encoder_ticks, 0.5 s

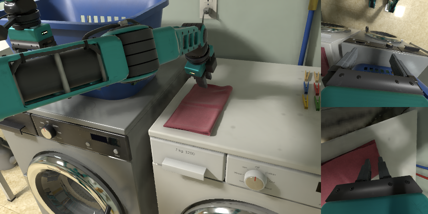R joints 87 30 -107 34 -78 46 -78, 717 -371 901, 52 0 -86, 84 -16 51, 24. L joints 95 9 -83 91 96 -98 83, 408 -33 1025, 0 0 -100, 0 100 0, 94. Torso joints 194. Camera -37 -595 1296, 75 39 -53, 42 -91 -8
3033,2393,831,2432,1163,2573,1164,24,3133,2149,1102,3082,3135,938,2989,94,194

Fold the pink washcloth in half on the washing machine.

3053,2404,818,2480,1184,2615,1662,27,3133,2149,1102,3082,3135,938,2989,94,194
